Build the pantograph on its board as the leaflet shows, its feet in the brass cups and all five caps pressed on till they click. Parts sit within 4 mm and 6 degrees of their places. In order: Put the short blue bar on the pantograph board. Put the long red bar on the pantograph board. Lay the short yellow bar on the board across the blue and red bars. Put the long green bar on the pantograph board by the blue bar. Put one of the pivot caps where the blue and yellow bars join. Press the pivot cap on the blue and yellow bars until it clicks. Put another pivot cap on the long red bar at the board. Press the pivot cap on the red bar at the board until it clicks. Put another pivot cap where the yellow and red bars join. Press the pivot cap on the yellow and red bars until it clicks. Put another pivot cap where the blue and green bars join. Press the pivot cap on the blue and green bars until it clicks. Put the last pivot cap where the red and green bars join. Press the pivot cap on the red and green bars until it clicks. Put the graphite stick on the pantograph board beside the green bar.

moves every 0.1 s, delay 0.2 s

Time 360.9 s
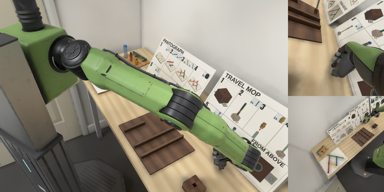C540 R577686367499600500505500600031t515524624i524570625m506570625r490540566e524592343

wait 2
Rt500505500i500496500m500496500
hold
Rt500505500i500496500m500496500
Rt500504500i500496500m500496500
Rt500504500i500496500m500496500
Rt500504500i500496500m500496500
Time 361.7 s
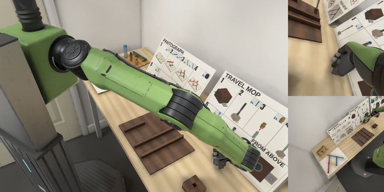C540 R577686367499600501505500600020t515530624i524565625m506565625r490540566e524592343

Rt500504500i500496500m500496500
Rt500504500i500496500m500496500
Rt500502500i500495500m500496500
Ri499499500m500499500
Rt501510497i499497499m500497499r500500499
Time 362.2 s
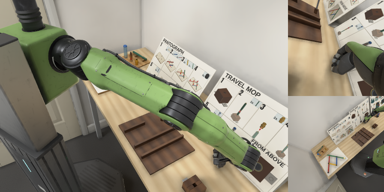C540 R577686367499600501505500600011t515534625i524560626m506560625r490540566e524592343

Rt502517494i498494497m499494497r500500497
Rt502521492i498491497m499492496
Rt502519493i498490497r500500497
Ri499489496m500491496r500500497
Rt501517494
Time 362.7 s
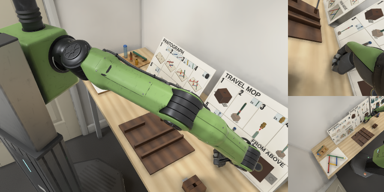C540 R577686367499600501505500600007t516538624i523560626m505559625r490540563e524592343

Rr500500497
hold
Rt501518493i497491497r500501497
hold
hold
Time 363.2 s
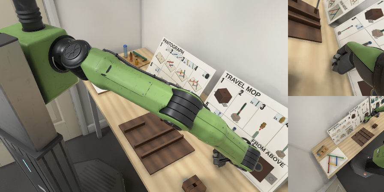C540 R577686367499600501505500600007t515537624i524558625m506559625r490541558e524592343

R500499500r500501499
R500494500e500495500
R500487500e500487500
R499479501r500501499e500481501
R499474501e501477501
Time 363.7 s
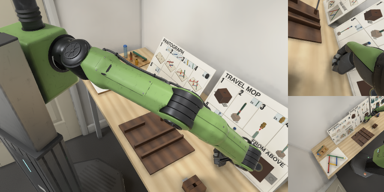C540 R577683367499600501505499600007t515537624i524559625m506559625r490542557e524589343

R499472500e501476501
R499473500e501477501
R499475500e500477501
R498477500e500478500
R498477500e500478500
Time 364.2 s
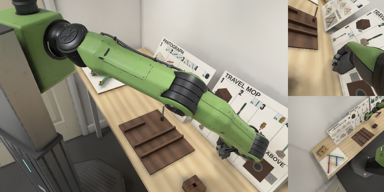C540 R577669367498600501504499600007t515537624i524559625m506559625r490543556e525577344

R498475500e500478500
R498476500e500478500
R499476501e500478500
R499477501e500478500
R499481500e499478499
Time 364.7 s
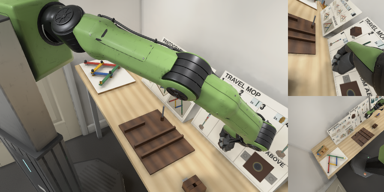C540 R577657367498600501504499600007t515537624i524559625m506559625r490543556e525564344

R498487500e499484499
hold
hold
hold
hold
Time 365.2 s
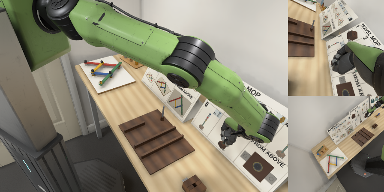C540 R577652367499600501505499600007t515537624i524559625m506559625r490543556e524558343

hold
R498501508500501500500t501517494i498490496
R496504515501501501500
R495506519501502501500
R494508520500503500500
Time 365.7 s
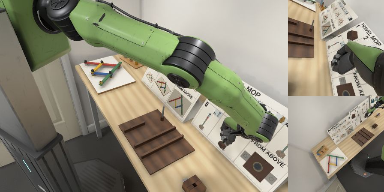C540 R576652370498600501506499600007t515537624i524559625m506559625r490543556e525557344

R493509521500503500500
R491509522500504501500
R489510522500505501500
R487511522499505501500
R486512522499506501500
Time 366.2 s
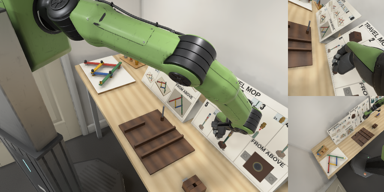C540 R572657381497600501512499599007t515537624i524558625m506559625r490543556e525557344

R486511522498507500500
R485510523498508500500
R483508523498509501500
R480508522498510501500
R479507520497510500500
